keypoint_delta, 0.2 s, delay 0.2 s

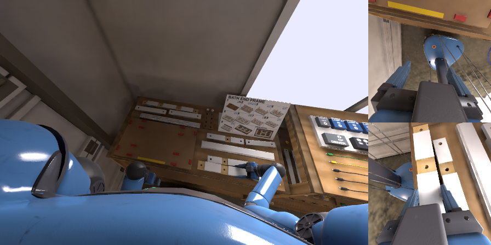R 343 884 189, -65 75 13, 19 0 98, 56. L -186 756 116, 0 100 0, 98 0 -20, 94. Base. Head 12 57. Camera 1744, 0 84 54, 100 0 0

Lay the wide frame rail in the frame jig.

R417481532501499508494498489 L499500500500500500500500500 B500500500
